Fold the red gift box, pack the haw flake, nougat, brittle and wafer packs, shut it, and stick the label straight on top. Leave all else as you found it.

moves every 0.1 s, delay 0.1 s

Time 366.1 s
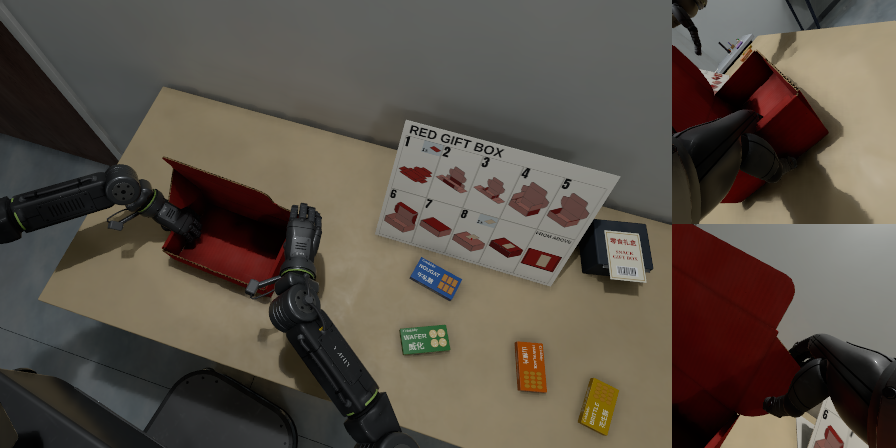C567 R484710336487576564522440577046t513510604i518570605m504568605r490568602l477570592e523709228 L412753347500600501407499536004t513469603i519453602m504452603r489452602l477450592e329696322

R527501494502504521500i500498500
R525502495503504521500e504501479
R522502495503504521500
R519502495503505521500
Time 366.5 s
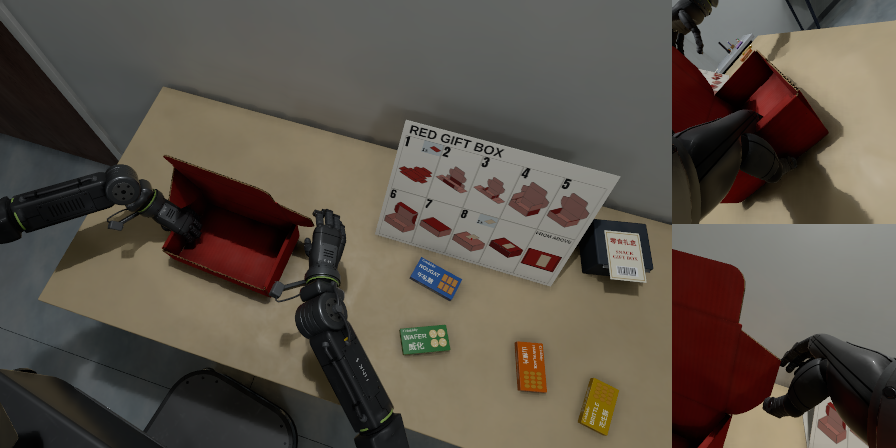C567 R492711334472569567540445574045t513510604i518568605m504568605r490568602l477570592e524710220 L412753347500600501407499536004t513469603i519453602m504452603r489452602l477450592e329696322

R515503495503505521500
R512503495503506521500
R511503496503506521500
R509503496503506521500
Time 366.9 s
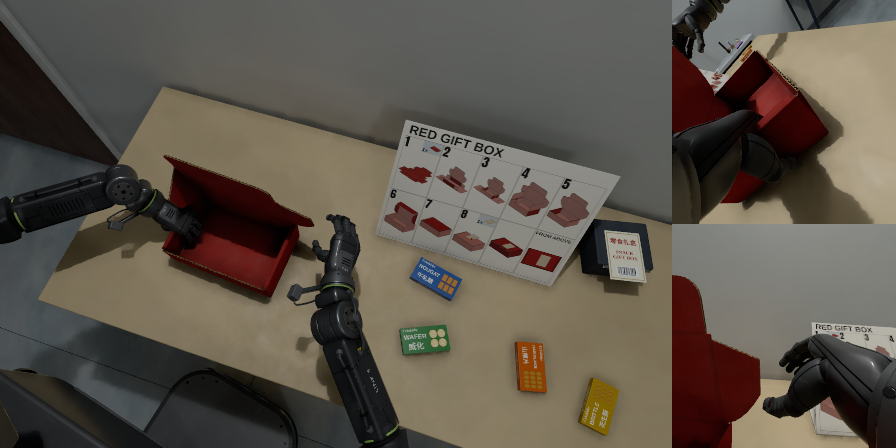C567 R496711332460558571557455569045t513510604i518568605m504568605r490568602l477570592e523713216 L412753347500600501407499536004t513469603i519453602m504452603r489452602l477450592e329696322

R508503496503506520500
R507504496503506520500
R506503496503507520500
R506504496503507521500
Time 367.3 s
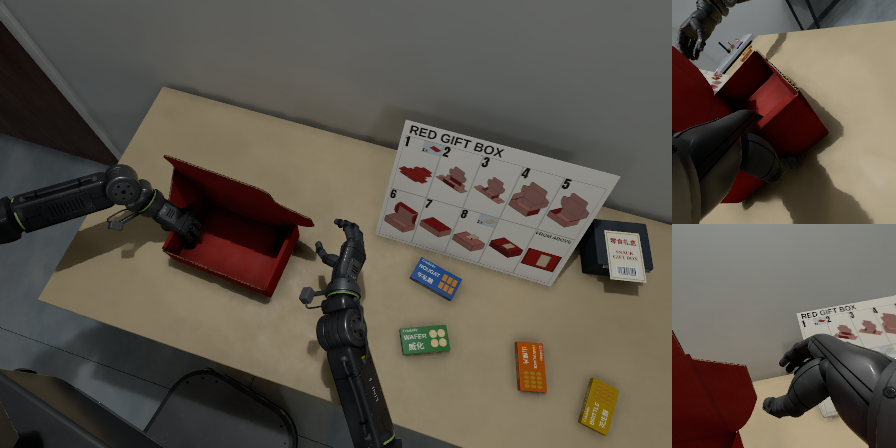C567 R499711331452545576571468563045t513510604i518568605m504568605r490568602l477570592e519719212 L412753347500600501407499536004t513469603i519453602m504452603r489452602l477450592e329696322

R506504496503507521500
R506504496503506521500
R505504496503506520500e485515494
R504503497503506518500e486514495
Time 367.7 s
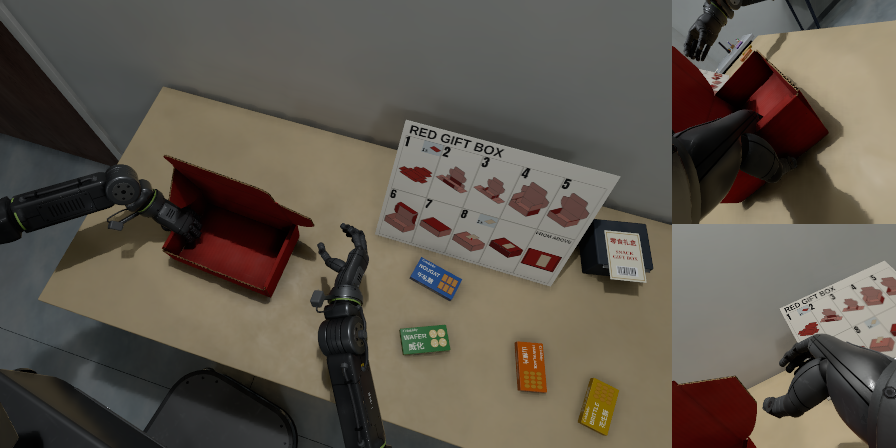C567 R501712329449530581581485557045t513510604i518568605m504568605r490568602l477570592e514725210 L412753347500600501407499536004t513469603i519453602m504452603r489452602l477450592e329696322

R504503497502505516500
R503502498502504513500
R503502499501503510500
hold
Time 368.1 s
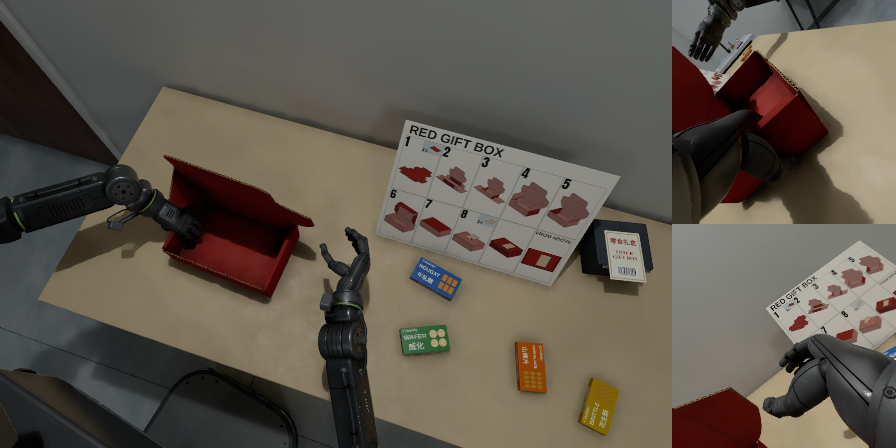C567 R502712328449519584585498552045t513510604i518568605m504568605r490568602l477570592e511728209 L412753347500600501407499536004t513469603i519453602m504452603r489452602l477450592e329696322

hold
R500500500
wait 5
R499500501
hold
hold
R496501504
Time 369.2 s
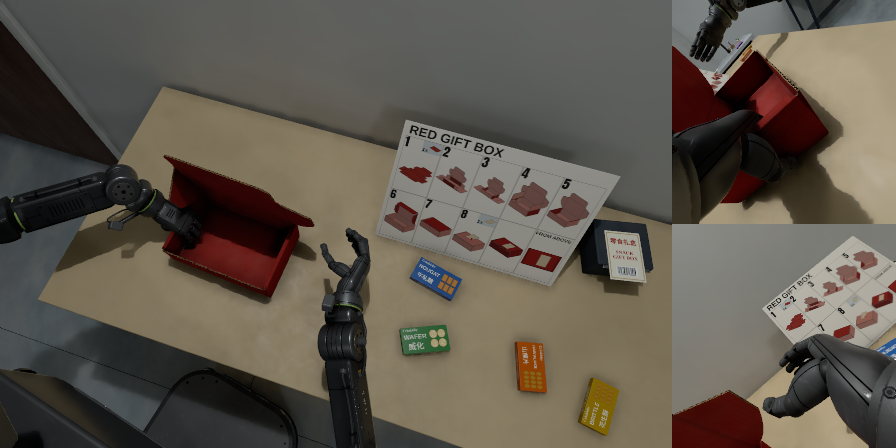C567 R502712328449518584586500552045t513510604i518568605m504568605r490568602l477570592e510729209 L412753347500600501407499536004t513469603i519453602m504452603r489452602l477450592e329696322

R492502506
R487503510
R484504513
R482505515
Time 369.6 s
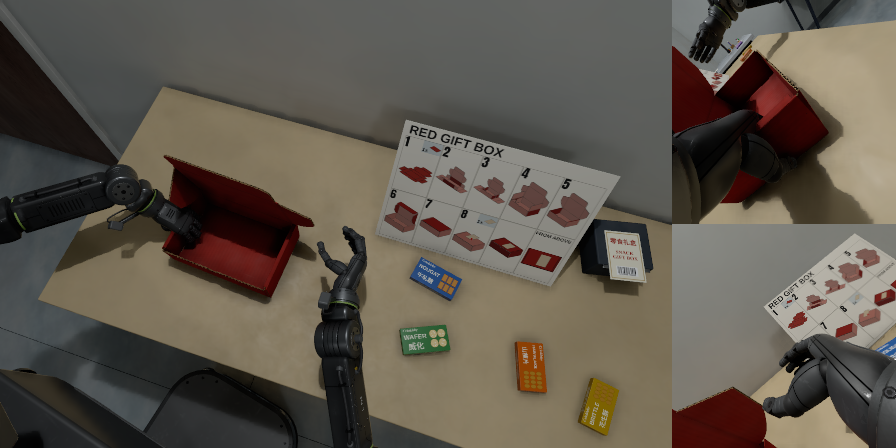C567 R500713330449518584586500551045t513510604i518568605m504568605r490568602l477570592e507731212 L412753347500600501407499536004t513469603i519453602m504452603r489452602l477450592e329696322

R481505515
R480504515
R480503514
R481502512
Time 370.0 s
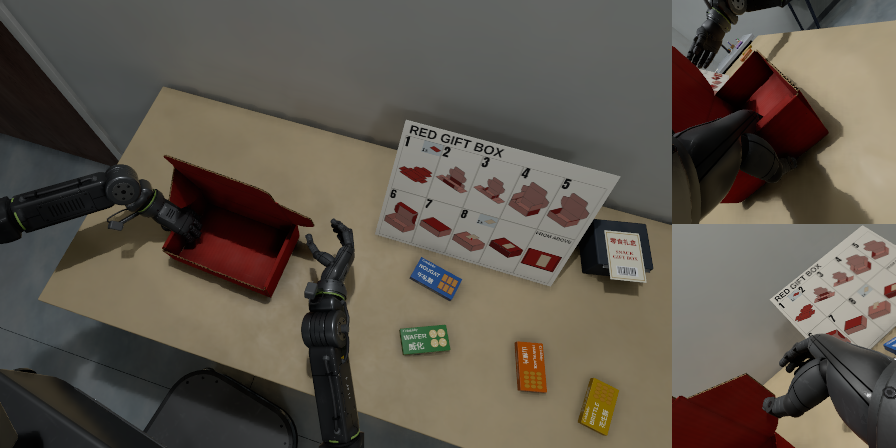C567 R493714335449518584586500552045t513510604i518568605m504568605r490568602l477570592e502734218 L412753347500600501407499536004t513469603i519453602m504452603r489452602l477450592e329696322

R483501510
R487500508
R490500507
hold
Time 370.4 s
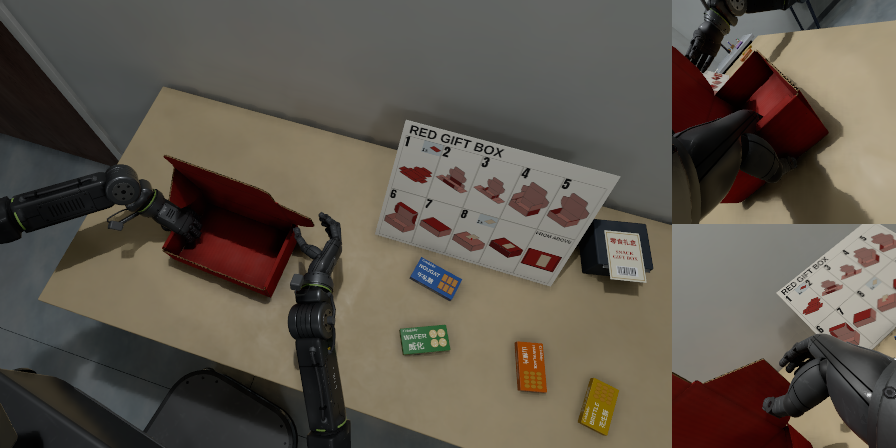C567 R488714339449518584586500551045t513510604i518568605m504568605r490568602l477570592e497736222 L412753347500600501407499536004t513469603i519453602m504452603r489452602l477450592e329696322

hold
hold
hold
Rt500505500i500495500m500495500r500495500l500496500
hold
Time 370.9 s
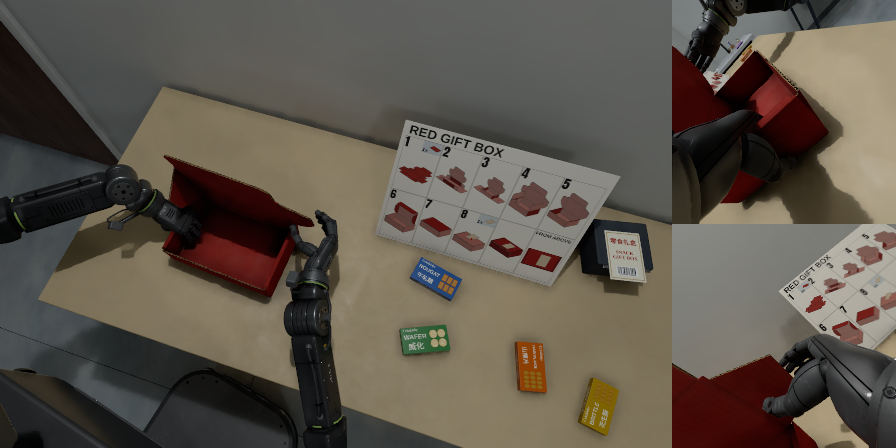C567 R487714339449518584586500552044t513511605i518567605m504567605r490567602l477569592e497737222 L412753347500600501407499536004t513469603i519453602m504452603r489452602l477450592e329696322

Rt500505500i500495500m500495500l500496500
Rt500504500i500495500m500495500r500496500l500496500
Rt500504500i500495500m500495500r500496500l500496500
Rt500504500i500495500m500495500r500496500l500496500
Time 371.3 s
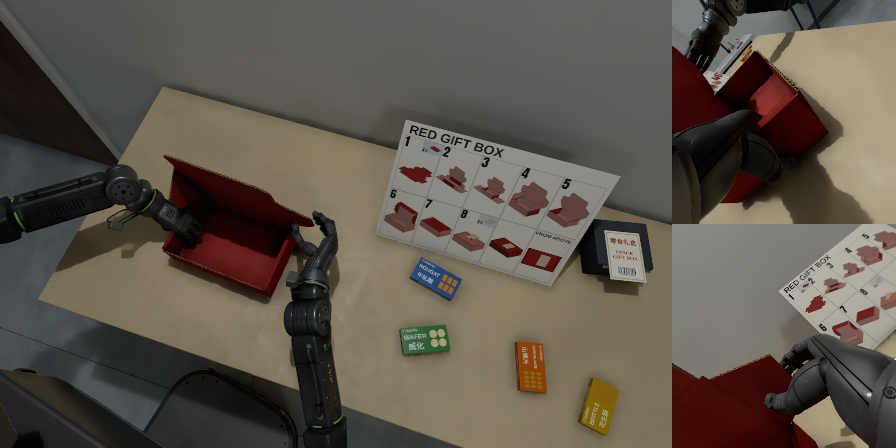C567 R487714339449518584586500552031t513517605i518560605m504560605r490561602l477564592e497737222 L412753347500600501407499536004t513469603i519453602m504452603r489452602l477450592e329696322

Rt500504500i500495500m500495500r500496500l500496500
Rt499504500i500495500m500495500r500496500l500495500
Rt499504500i500495500m500495500r500496500l500495500
Rt500505500i500494500m500495500r500496500l500495500
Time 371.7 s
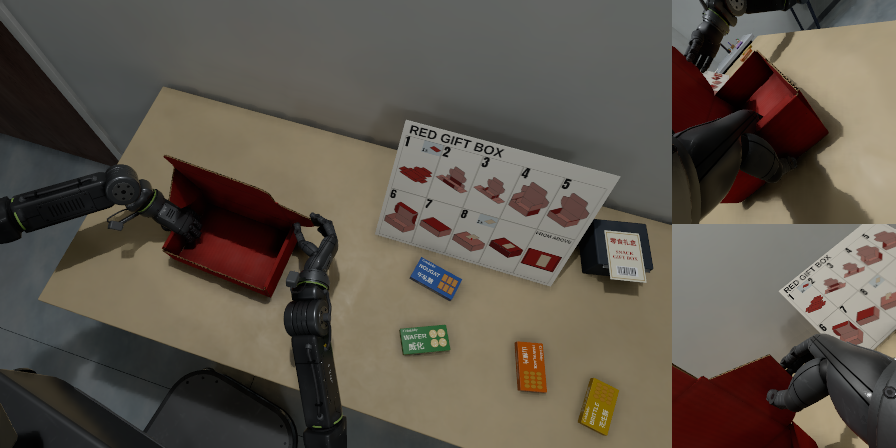C567 R487714339449518584586500552020t512521605i518554605m504554605r490557602l477558592e497737222 L412753347500600501407499536004t513469603i519453602m504452603r489452602l477450592e329696322

Rt500505500i500494500m500495500r500501500l500495500
Rt500505500i500494500m500495500l500495500
Rt500505500i500494500m500495500l500495500
Rt500505500i500494500m500494500l500495500
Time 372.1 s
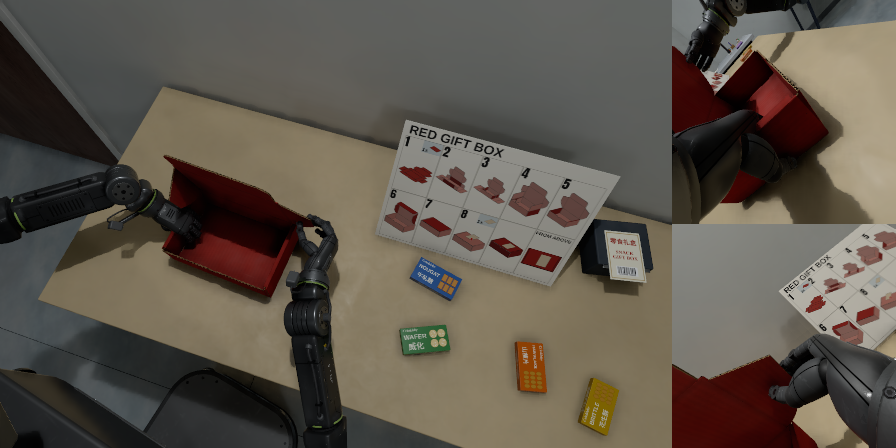C567 R487714339449518584586500552009t513527605i518547606m504549606r490558602l477552592e497737222 L412753347500600501407500536004t513469603i519453602m504452603r489452602l477450592e329696322

Rt500505500i500494500m500500499l500495500
Rt500502499i500497499m500499499l500494500
Rt501508497i500495497m500498498l500492500
Rt502515494i499492496m500495498r500499500
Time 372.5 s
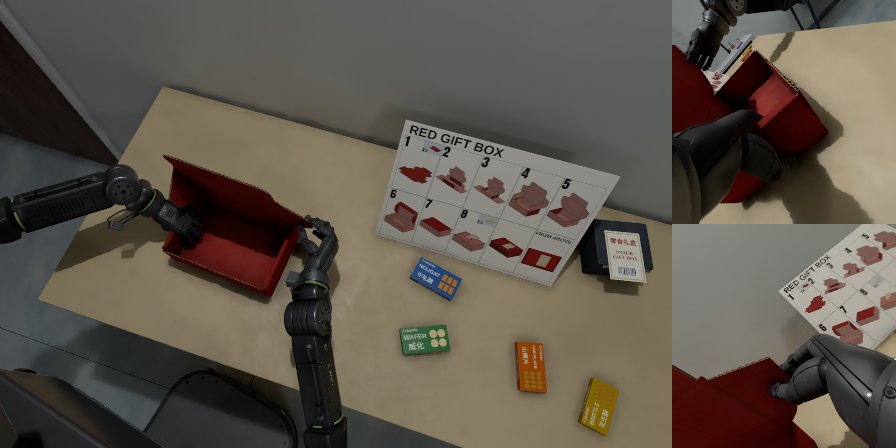C567 R487714339449518584586500552006t512527605i518544606m504547605r490558602l477545592e497737222 L412753347500600501407500536004t513469603i519453602m504452603r489452602l477450592e329696322

Rt503521492i499491496m500494498r500498500
Ri499493496m500496499
Rt503521493l500499500
Rt503520493r500498500
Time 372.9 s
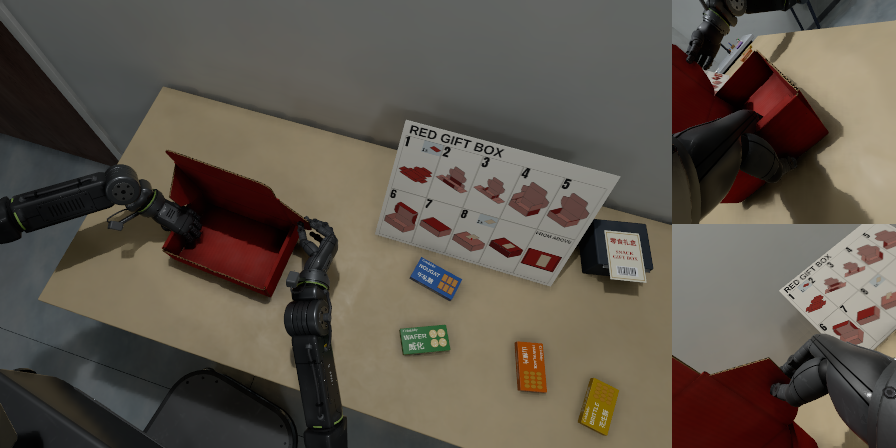C567 R487714339449518584585500552001t512528604i517541605m503543604r490556602l477541592e497736222 L412753347500600501407500536004t513469603i519453602m504452603r489452602l477450592e329696322

Ri500494497
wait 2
Ri499494497r500498500
R499501500501502500500
R498501498
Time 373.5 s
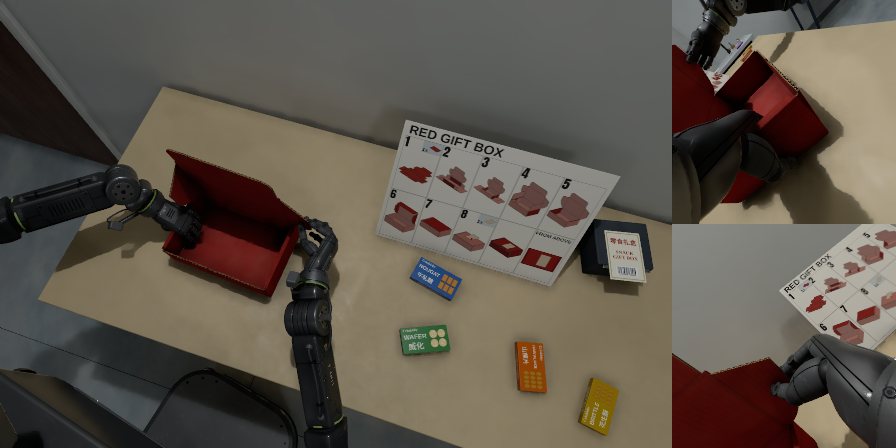C567 R487714339449518584586500552001t512528605i517541605m503543604r490553602l477541592e497737222 L412753347500600501407500536004t513469603i519453602m504452603r489452602l477450592e329696322

R495502495500504500500
R493502493500505500500i500494497m500497499r500498500e486508495
R491502491500506500500
R489501491500506500500
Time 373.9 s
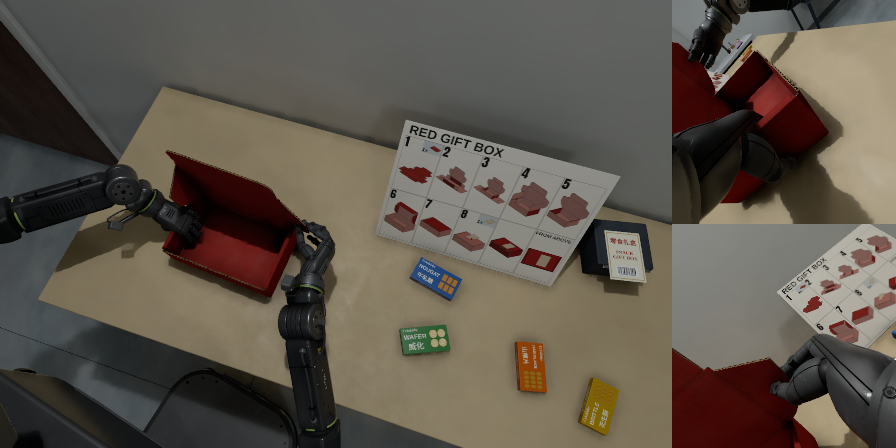C567 R485715337453518586588500548000t513530604i517541605m503544605r490551602l477541592e493739220 L412753347500600501407500536004t513469603i519453602m504452603r489452602l477450592e329696322

R488502492500505500500
R487501493500504500500m501496498r500498500
R486502495500503500500
R485501497500503500500t502517493m500495497
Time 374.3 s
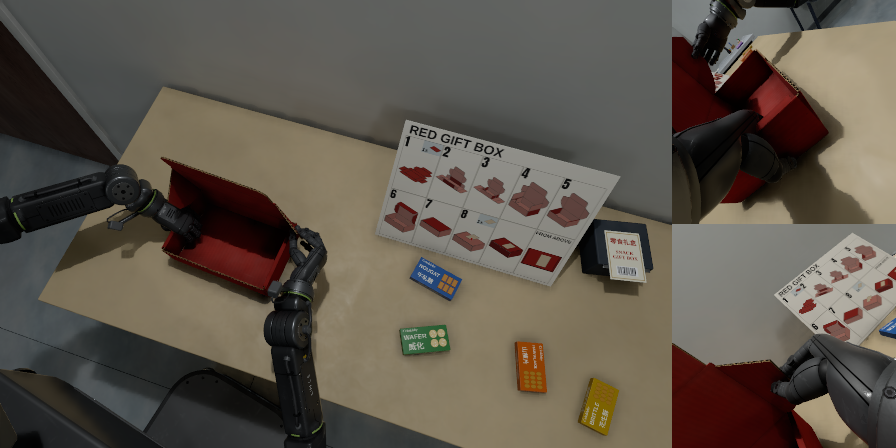C567 R481715334458518589590500543000t513531604i518541605m504544605r490550602l477541592e487742219 L412753347500600500407500536004t513469603i519453602m504452603r489452602l477450592e329696322

R485501499
R486501500500502500500m500494497r500498500
R488501501
R490501502
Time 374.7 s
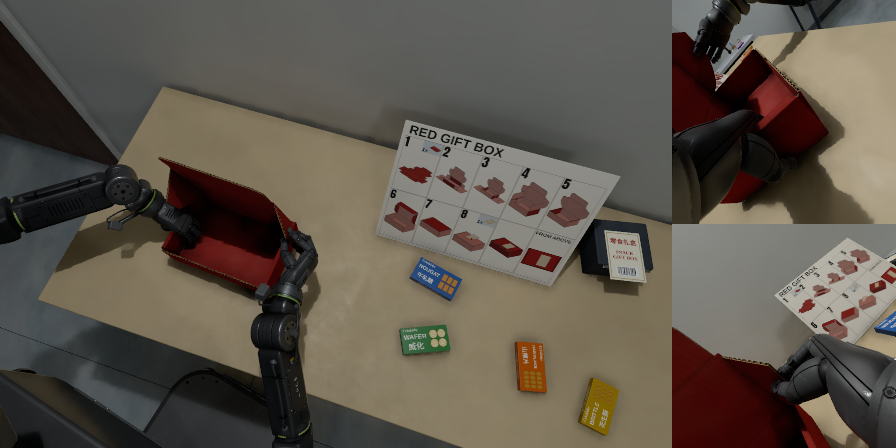C567 R477715333460518590591499541000t513531604i518541605m503543604r490548602l477541592e481744219 L412753347500600500407500536004t513469603i519453602m504452603r489452602l477450592e329696322

R492501503
Rt501517493m500495498r500498499
hold
hold
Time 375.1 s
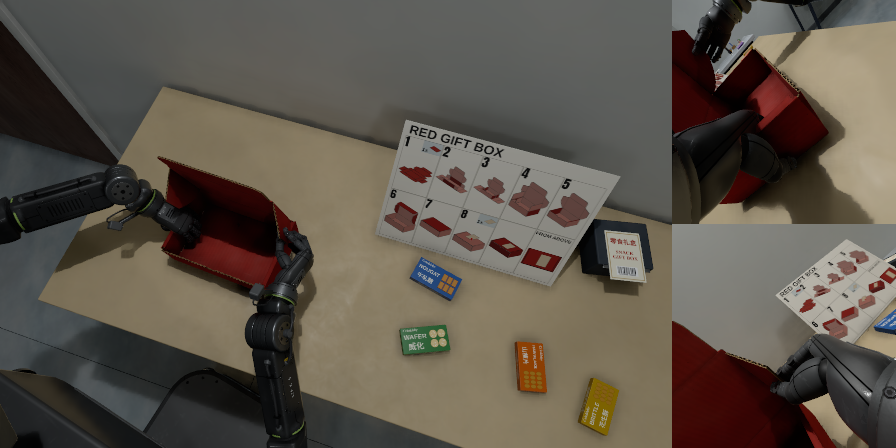C567 R476715333461517590592499540000t513531604i518541605m503543604r490546601l477541592e480744219 L412753347500600500407500536004t513469603i519453602m504452603r489452602l477450592e329696322

R497502502t500513495i499496498m500496498
R496503501t500504499i500499500m500499500r500501500
R494504499t500499500i500501500m500501500l500501500
R493504498i500501501r500502500l500502500
R493504497t500499500i500501501m500502500r500503500l500503500
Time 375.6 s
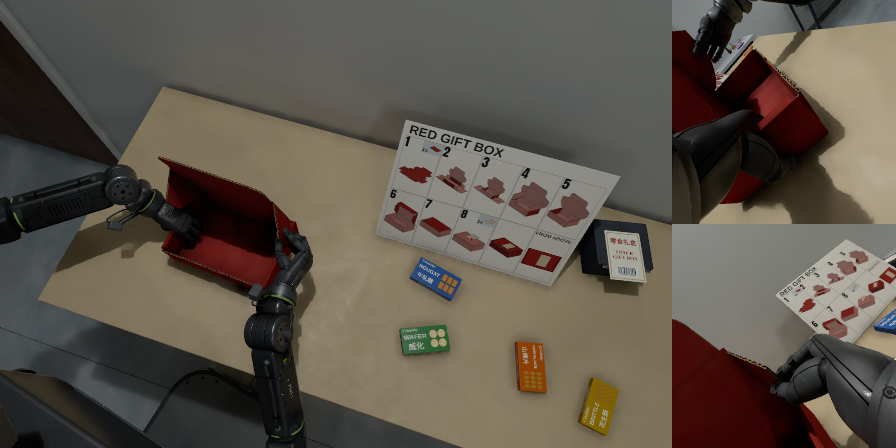C567 R475715333461517590592499540002t513529605i518542606m503544604r490547601l477541592e479745219 L412753347500600500407500536004t513469603i519453602m504452603r489452602l477450592e329696322

R494504497t500498500i500502500m500503500r500504500l500503500
R494504497t500495500i500505500m500506500r500506501l500506500
R494504497t500488499i500515499m500512500r500510501l500518500
R494503496t500485500i500522498m500515501r500514501l499520500
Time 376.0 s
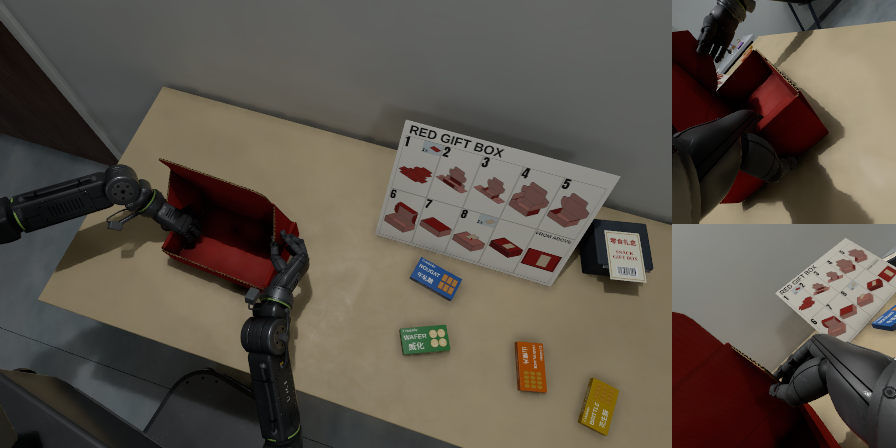C567 R473716331460518590591499541010t513525605i518546607m503549604r490552601l477546592e477745217 L412753347500600500407500536004t513469603i519453602m504452603r489452602l477450592e329696322

R494503496t500485500i500528494m500514501r500517500l500519500e498501496
R495503496t500491500i499524493m500511500r500511500l500511499e498501496
R495503497t500497500i500508499m501508500r500505500l500507499e498501496
R494503498i500496503m501506500e498501497
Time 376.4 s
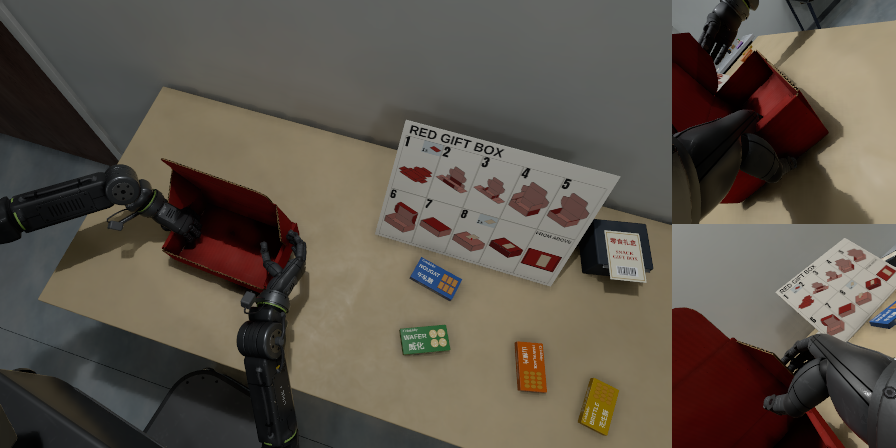C567 R472717330460518590591499541049t513510604i517576601m503567605r490569602l477568592e476746215 L412753347500600500407500536004t513469603i519453602m504452603r489452602l477450592e329696322

R493503498i500491504l500502500e499500498
R493502498m500501500e500500498
R493502499m500499500e500500499
R493501500i500497500m500497500r500498500e500500501
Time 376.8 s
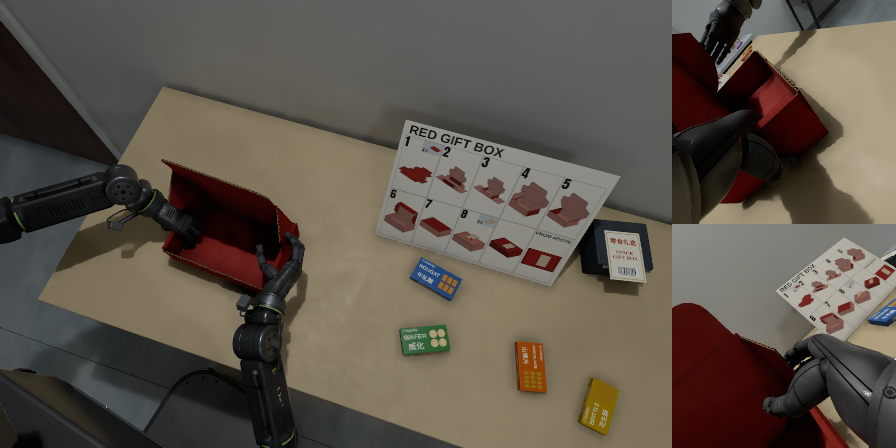C567 R469718329460518590591499541048t513511604i517570605m504572605r490570602l477570592e476746215 L412753347500600501407500536004t513469603i519453602m504452603r489452602l477450592e329696322

R492501501e499500502
R492500502i500496500m499496500e499500503
R492500503e499500504
R493499503e500500505
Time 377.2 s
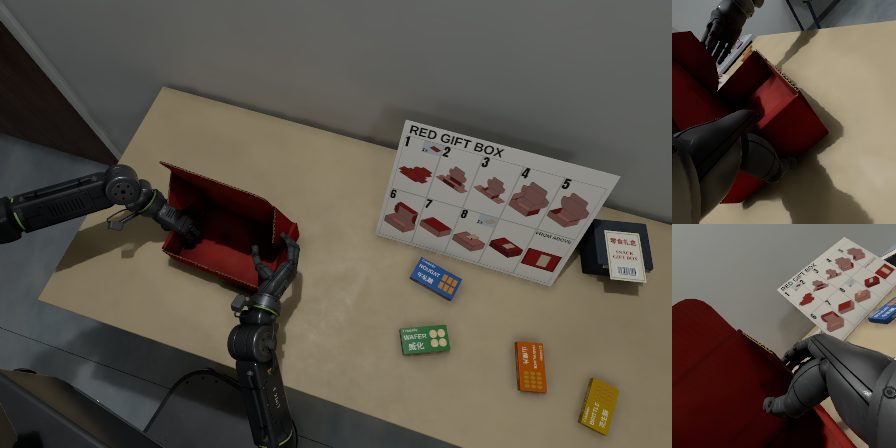C567 R467718329460518590591499541046t513511604i517570605m503570605r490568602l477570592e476746215 L412753347500600500407500536004t513469603i519453602m504452603r489452602l477450592e329696322

R493499504i500496500m500497499e501499505
R493499504e501499506
R494500505e501499506
R494500505m500499500e501499507
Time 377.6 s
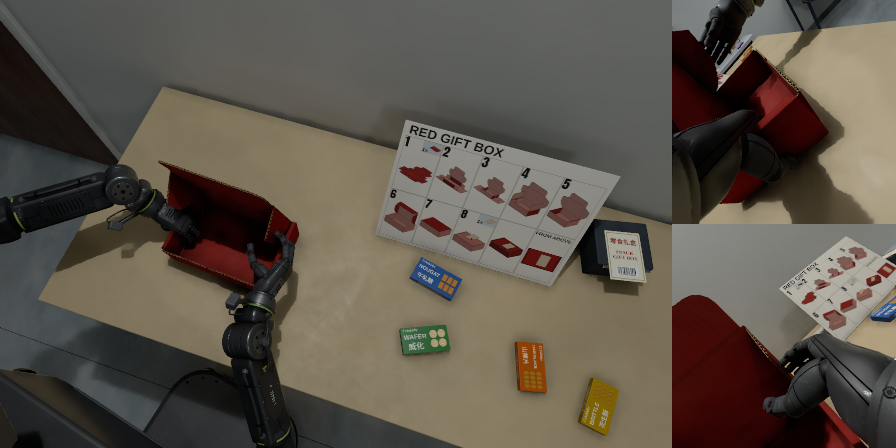C567 R465718330460518590591499541045t513511604i518568605m503567605r490568602l477570592e476746217 L412753347500600500407500536004t513469603i519453602m504452603r489452602l477450592e329696322

R494499506e501499507
R494499506e501499508
R495499507m500501500e501499508
R495499507e502498508
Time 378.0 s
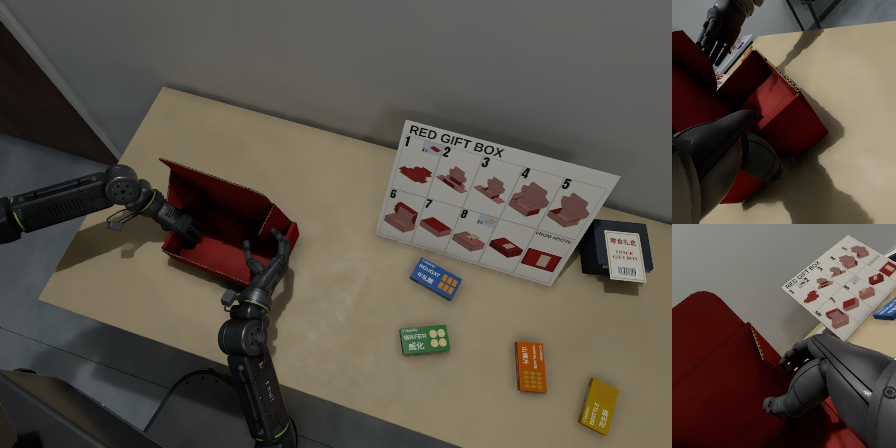C567 R463717332460518590591499541044t513511604i518568605m503567605r490568602l477570592e476745219 L412753347500600500407500536004t513469603i519453602m504452603r489452602l477450592e329696322

R495499507e502498508
R496499507e503498508
R496499507e503498508
R497499507e503498508
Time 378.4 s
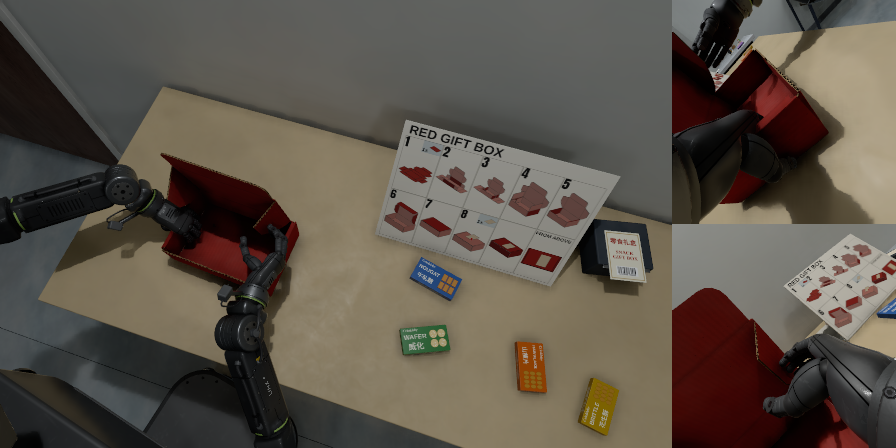C567 R461717334460518590591499541045t513511604i518568605m503568605r490568602l477570592e477745222 L412753347500600500407500536004t513469603i519453602m504452603r489452602l477450592e329696322

R496500507e503498508
R497500507e503498508
R497499508e503497509
R498499508e503497509
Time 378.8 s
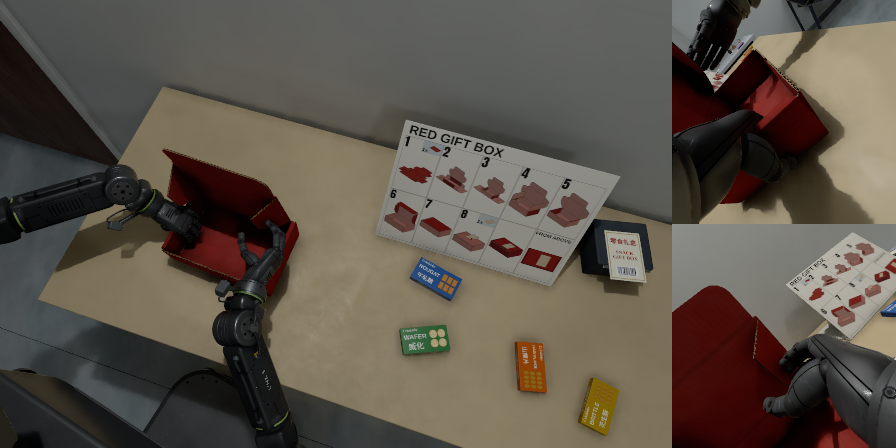C567 R460716336460517590591499541045t513511604i518568605m503568605r490568602l477570592e478744225 L412753347500600500407500536004t513469603i519453602m504452603r489452602l477450592e329696322

R497500508e503497509
R498500508e503497508
R498500508e503497508
R498500508i501498501e504497508
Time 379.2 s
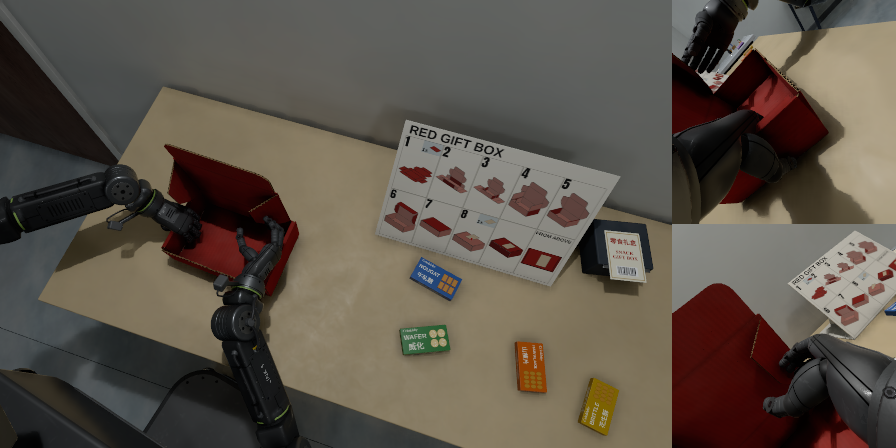C567 R459716338460518590591499541044t513511604i517567605m503568605r490568602l477570592e479743227 L412753347500600500407500536004t513469603i519453602m504452603r489452602l477450592e329696322

R498499508i501499501e505496509
R499499508e506496509
R499500508e507496509
R499500507e508495508
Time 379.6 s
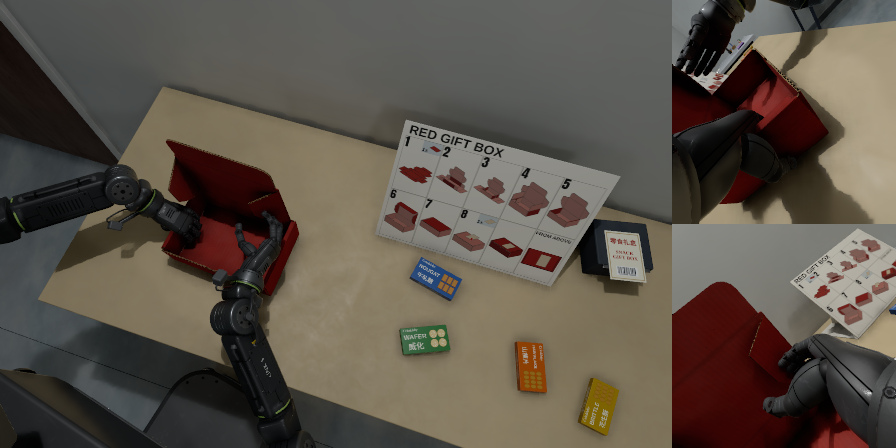C567 R459716340460518590591499541044t513511604i518567606m503568605r490568602l477570592e480742230 L412753347500600500407500536004t513469603i519453602m504452603r489452602l477450592e329696322

R499500505i500500499e507496507
Re504497504
Ri499501499
hold
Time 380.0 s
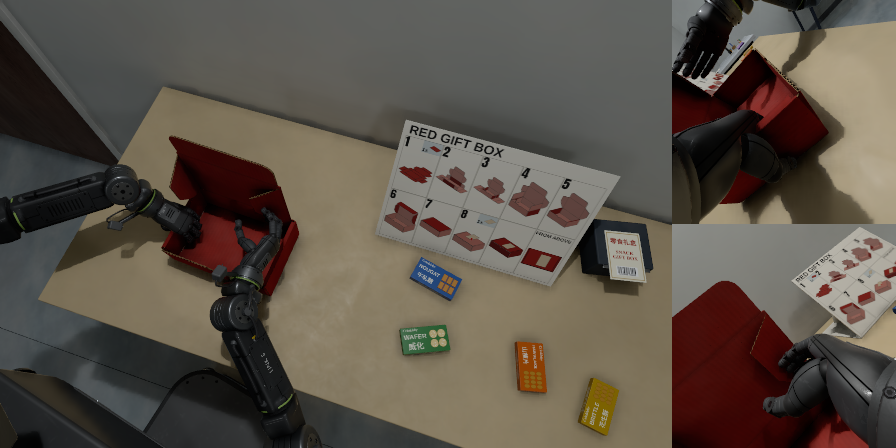C567 R459716342460518590591500541044t513511604i518567605m503568605r490568602l477570592e482741232 L412753347500600500407500536004t513469603i519453602m504452603r489452602l477450592e329696322

hold
R501499492i500501500
R501497482
R503494466
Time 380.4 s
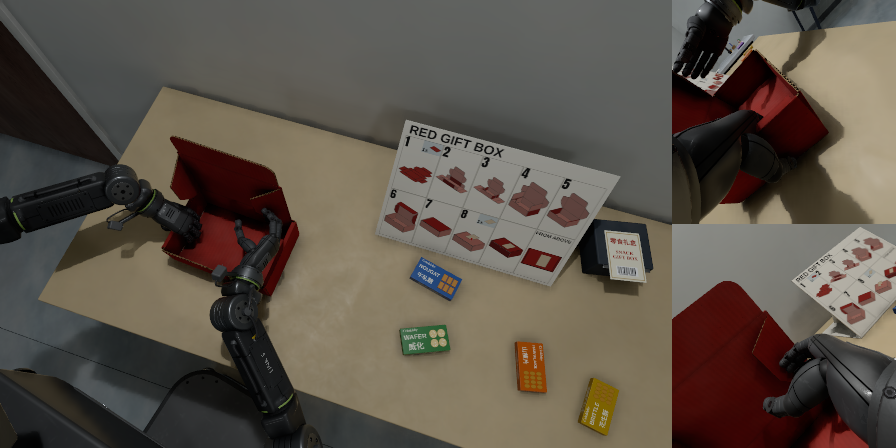C567 R459715341460518590591500541044t513511604i517568605m503568605r490568602l477570592e482741230 L412753347500600500407500536004t513469603i519453602m504452603r489452602l477450592e329696322

R507492456500499499500e517501465
R518493453500496495500i501500501e534494458
R529494457500493491500e550483455
R540495465500490487500r500501500e562471454
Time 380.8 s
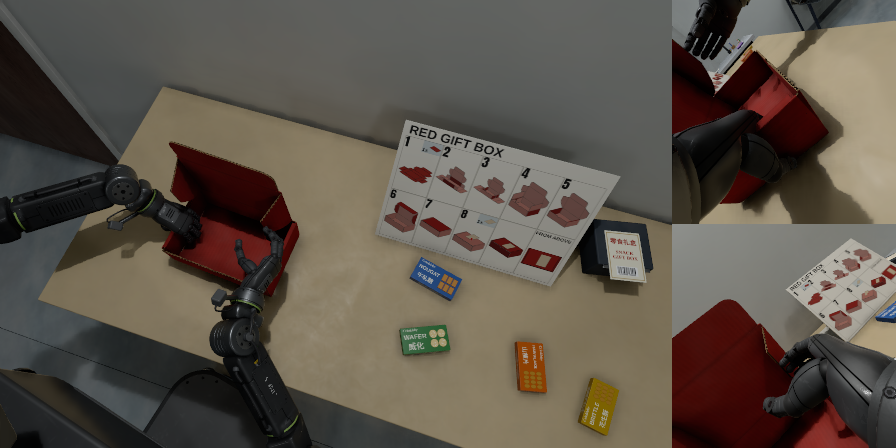C567 R462713326459519589590497543045t513511604i518569605m503568605r490568602l477570592e492740217 L412754347500600500407500536004t513469603i519453602m504452603r489452602l477450592e329696322

R547495472500488485500
R550496477499487484500
R551497480499486483500 L499510499
R551498481499486483500 L499508499
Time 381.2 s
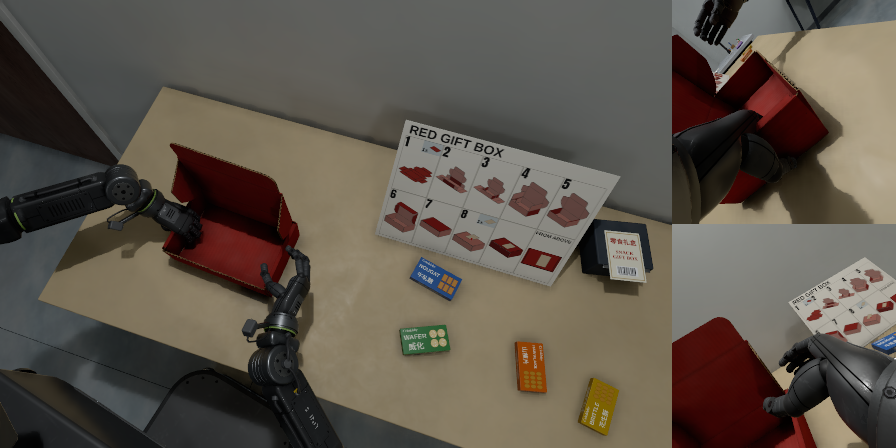C567 R477712316451527583582482555045t513511604i518568606m503568605r490569602l477570592e513725202 L412754347500600501407500536004t513469603i519453602m504452603r489452602l477450592e329696322

R550498481499486483500 L499506499
R545499481500487484500 L499504499
R540499481500487484500 L499502499
R532502481500487484500 L499501499
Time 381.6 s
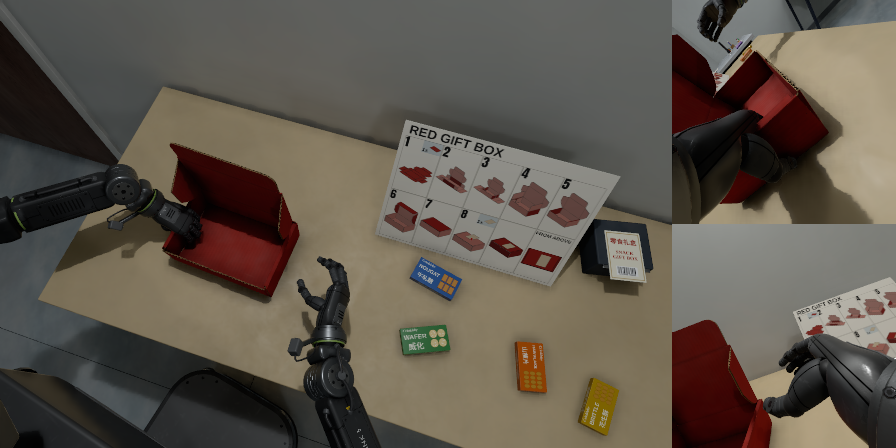C567 R494712310445538574567467567045t513511604i518568606m503568605r490569602l477570592e525705190 L412753347499600500407499536004t513469603i519453603m504452603r489452602l477450592e329696322

R527503481499487483500
R521505481499486483500 L499501500
R517505482499486483500 L498501500500501500500m500505498r501504498
R514506482500486483500 L497501501500502500500
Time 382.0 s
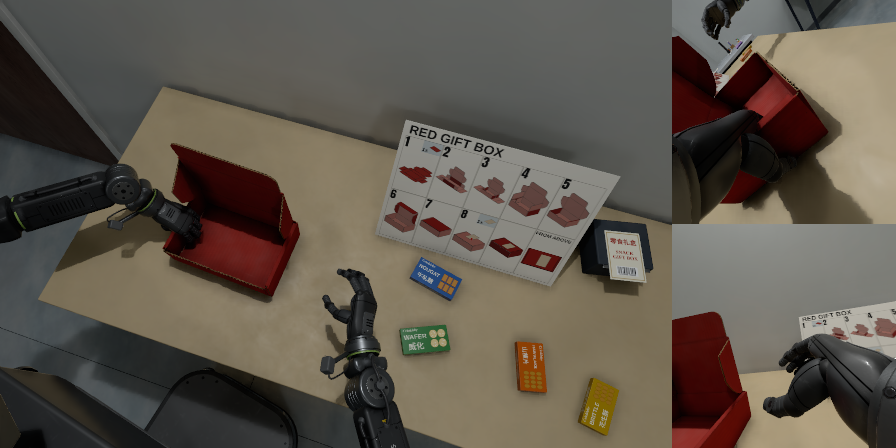C567 R503713303442550565548457576045t513511604i518568606m503568605r490569602l477570592e529692185 L412753347499600500407499536004t513468603i519452603m504451603r489451602l477450592e329696322

R512506482500487483500 L495501502500503499500
R510507481500487484500 L495501503
R508507481499487484500 L494501503500502500500t503473485i498514494
R508507481499487483500 L494501503500503500500
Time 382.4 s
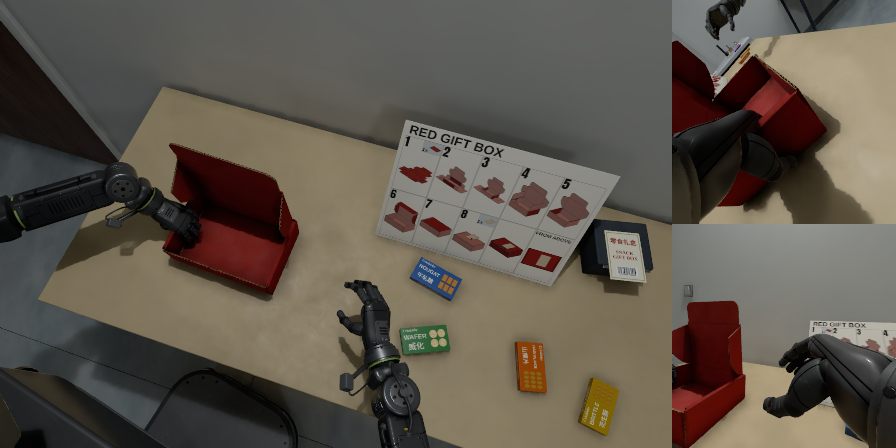C567 R507716297443561556526449582045t513511604i518568606m503568605r490569602l477570592e530684182 L411753348500600500408500539004t514467603i519451604m504451604r490452602l477450592e329696322

R507507481499486483500 L494501503500503500500
R507508481499486483500 L494501504500503500500
R506508481499486484500 L495501504500503500500
R506508482499487484500 L495501504500503500500
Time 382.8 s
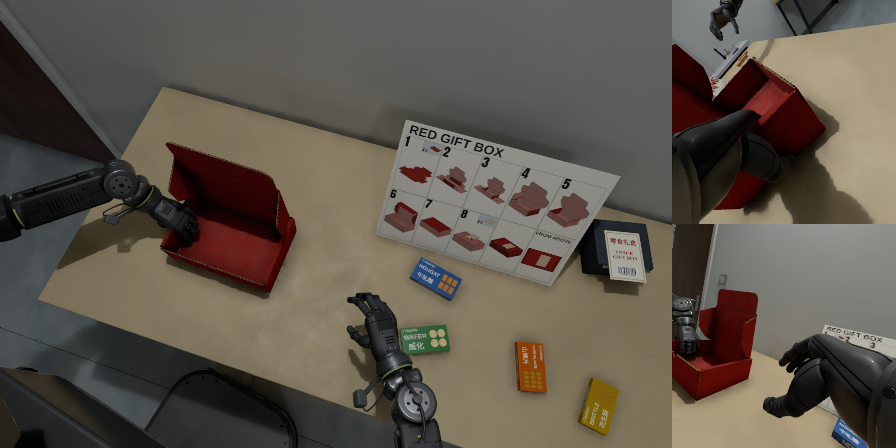C567 R510719291449572546502447585045t513511604i518568606m503568605r490569602l477570592e530679181 L410753349500600500409500542004t514467603i518451604m504451604r490452601l477450592e329696322

R507508482499487484500 L494501504500503500500t502474486m500506497r500502499
R507508482500487483500 L494501504500503500500
R507507482500486483500 L494501503500503500500
R506507482500486483500 L495501503500503500500
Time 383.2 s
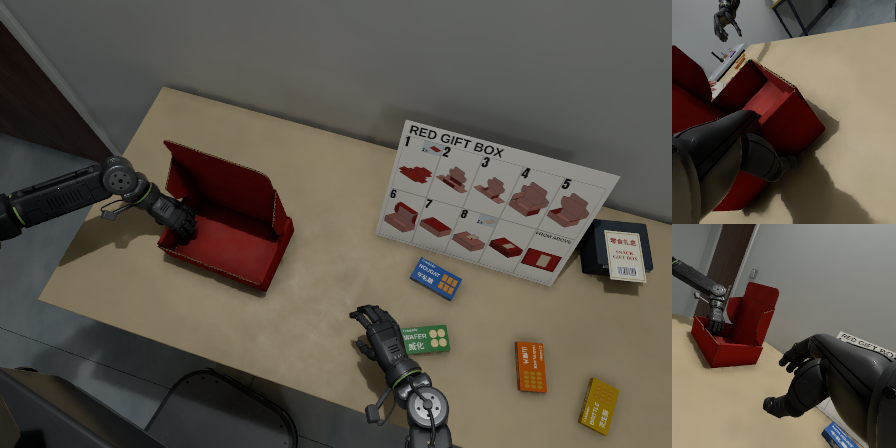C567 R513722285457581539479449583045t513511604i518568606m503568605r490569602l477570592e530676179 L408753351500600500411500545004t514467603i518451604m503451603r490452601l477450592e329696322

R506506482499486483500 L495501503500503500500
R506507482499487483500 L494501503500503500500
R506507482499487483500 L494501503500503500500
R505507482499487483500 L494501503500503500500
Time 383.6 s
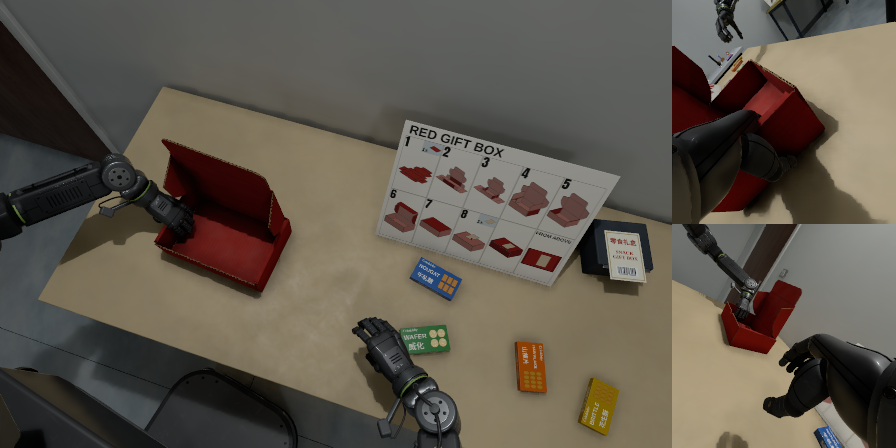C567 R516725278469589533456456578045t513511604i518568606m503568605r490569602l477570592e529673178 L407753352500600499413500548004t514467603i518451604m503451603r490452601l477450592e329696322

R505507482499486484500 L495501503501503500500t501475486i499516493r500501500
R505507481499486484500 L495501503501503500500
R506508481499486484500 L494501503500503500500
R506508481499487483500 L494501503500503500500
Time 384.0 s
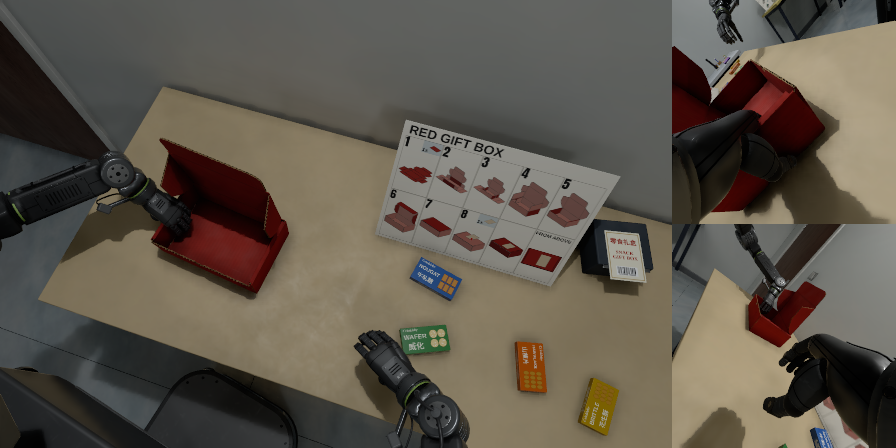C567 R519728272481594528437467570045t513511604i518568606m503568605r490569602l477570592e529670177 L405753353500600500414500551004t514467603i519451604m503451603r489452602l477450592e329696323

R506508481499487483500 L494501503500503500500
R506508481499487483500 L495501503500503500500
R505508481499486484500 L495502503500503500500
R505507483500488485500 L495501503500503500500
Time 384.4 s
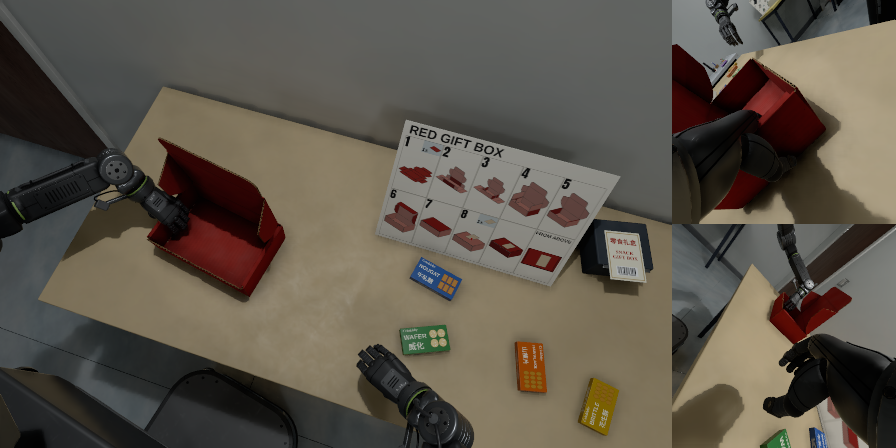C567 R522731266497597526421482559045t513511604i518568606m503568605r490569602l477570592e528667175 L403753354500600500416500554004t514467603i519451604m503451603r489452602l477450592e330696323

R504506485500489487500e498487498 L495501503
R504504488500492489500 L496501502500502500500
R502503491499494492500 L497502501
hold
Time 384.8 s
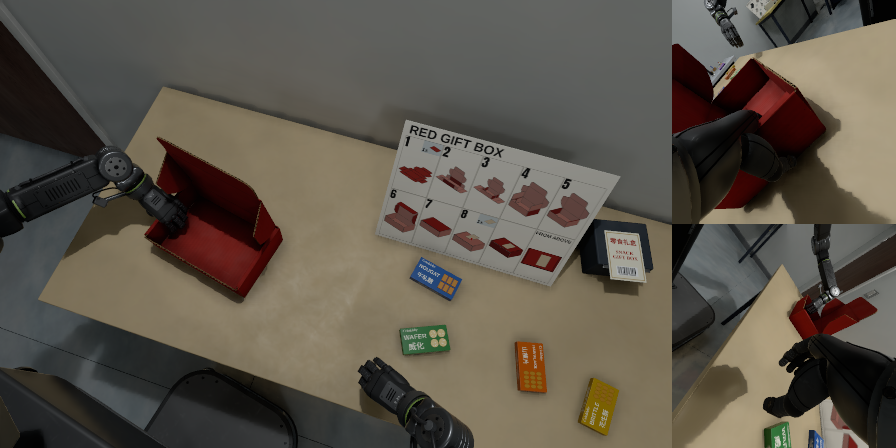C567 R524733261508596526413494549045t513511604i518568606m503568605r490569602l477570592e527662175 L402753355500600500418500557004t514467603i520451604m503451603r489452602l477450592e330696323

R500500497500498498500
hold
hold
hold
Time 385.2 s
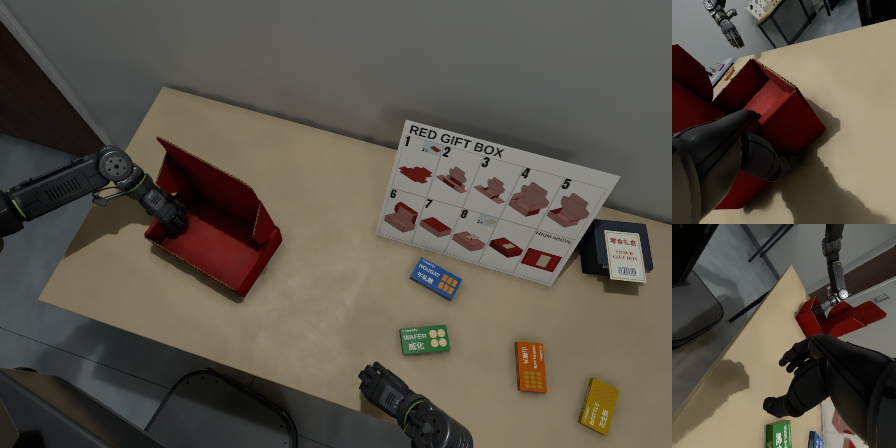C567 R524733260510596526412496547045t513511604i518568606m503568605r490569602l477570592e527662174 L402753355500600500418500557004t514467603i520451604m503451603r489452602l477450592e330696323

Lt501475487i497516492r500502500
hold
hold
R499499499
hold
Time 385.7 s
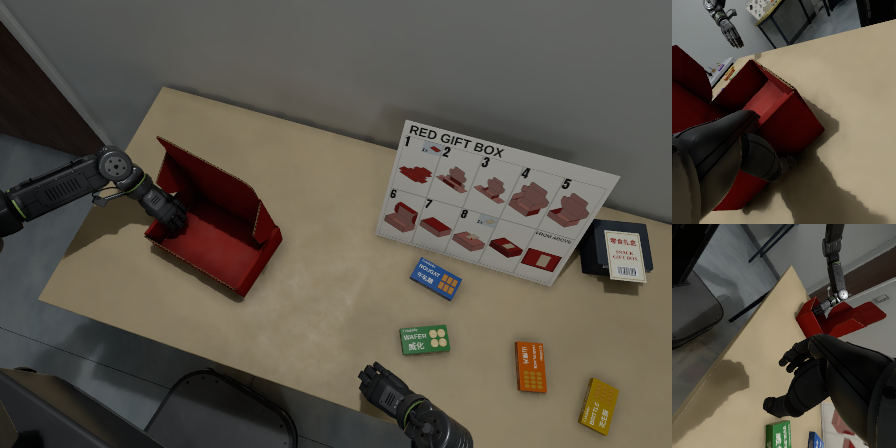C567 R524733260510596526412496547045t513511604i518568606m503568605r490569602l477570592e527662174 L402753355500600499418500557004t512467603i514451603m503451603r489452602l477450592e330696323

Li502517492r500501500
hold
hold
Lt499474486i494514493r500499500
